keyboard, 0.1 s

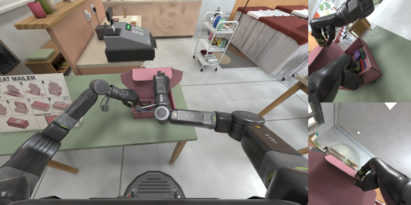R 13 392 488, -3 37 93, 0 -93 37, 7, tips 15 32 126, 22 53 126, 4 55 125, -13 51 121, -28 49 109. L -120 535 414, 11 98 16, -98 14 -15, 6, tips 15 -33 124, 20 -53 126, 4 -55 126, -13 -58 121, -28 -54 110. Base. Head 0 49. Camera 606, 0 77 63, 100 0 0

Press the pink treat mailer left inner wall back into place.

R> thumb 0 -2 0 index 0 1 0 middle 0 1 0 ring 0 1 0 little 0 1 0 L> z2 thumb 0 1 0 index 0 -1 0 middle 0 -1 0 ring 0 -1 0 little 0 -1 0
